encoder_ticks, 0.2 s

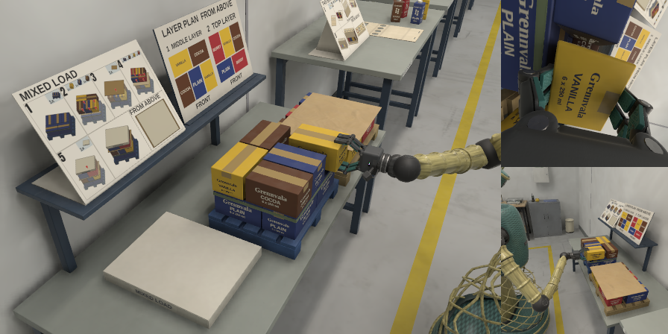R joints 33 18 112 113 -42 64 -18, 713 155 218, 97 24 -2, 2 0 100, 92. Torso joints 607. Base. Camera 65 1311 1040, 55 -61 -56, -74 -67 0
2425,2255,3317,3337,1572,2780,1840,92,607,0,0,2048

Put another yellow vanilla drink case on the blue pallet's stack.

2420,2251,3314,3329,1536,2769,1859,68,608,0,0,2048
